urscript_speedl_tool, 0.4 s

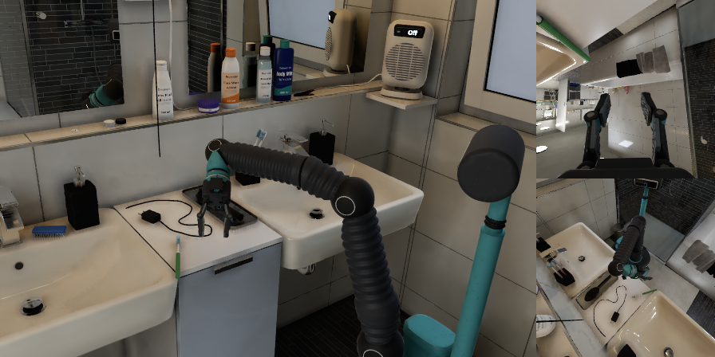R -107 644 1120, 1 56 -83, 100 1 2, 48. Camera 749, 2 41 91, 100 -4 0

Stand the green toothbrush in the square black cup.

speedl(in_tool([0.134, -0.179, -0.111, 0.09, 0.71, 0.00]), a=5)
rq_move(138)
